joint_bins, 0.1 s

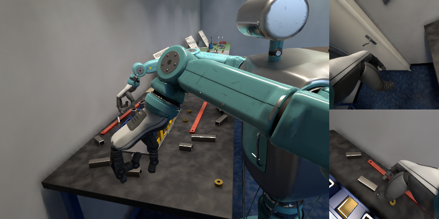R joints 111 54 -106 69 -79 53 -149, 649 -365 81, -11 34 -94, 97 -18 -17, 28, tips 15 17 124, 15 77 125, 6 44 74. L joints 133 61 -100 116 -104 89 -106, 520 301 222, 0 0 -100, -94 -35 0, 28, tips 15 -17 125, 15 -76 126, 6 -44 74. Torso joints 229. Base. Camera 452 647 502, 0 -92 -39, -100 3 -8

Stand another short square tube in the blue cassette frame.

120 128 135 119 141 127 113 73 128 128 128 128 128 128 128 128 128 128 128 128 128 128 128 128 75 128 128 128 128 128 128 128 128 128 128 128 128 128
